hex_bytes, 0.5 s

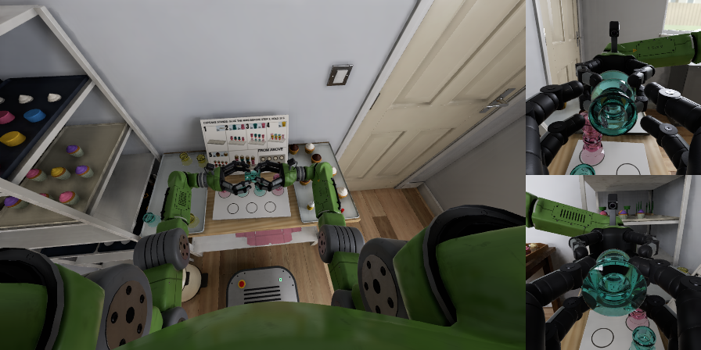R -20 577 368, -100 -1 -8, -8 1 100, 28, tips 19 -23 146, 18 21 146, -18 22 146, -18 -22 146. L -62 575 365, 100 0 9, 9 -1 -100, 56, tips 18 36 147, 18 -36 147, -18 -36 147, -18 36 147. Base. Camera 813, 0 84 54, 100 0 0

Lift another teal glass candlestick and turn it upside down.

82A7A47FF8008007F1E5680080080080080080080080080080080080082A85C80080080080E8E88008008008008008008008008008008008005E2800800
